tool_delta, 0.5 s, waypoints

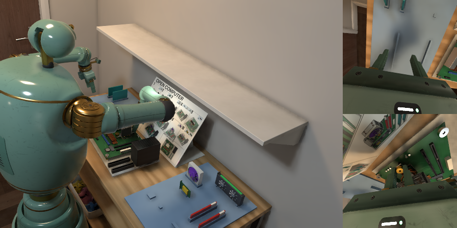R -91 902 1271, -29 96 -2, 9 1 -100, 18. L -364 817 1506, 16 98 12, 58 0 -81, 60. Base. Camera 964, 6 53 85, 99 -11 0

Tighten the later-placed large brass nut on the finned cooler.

R499500497500500500515 L500500499500500500500 B500500500
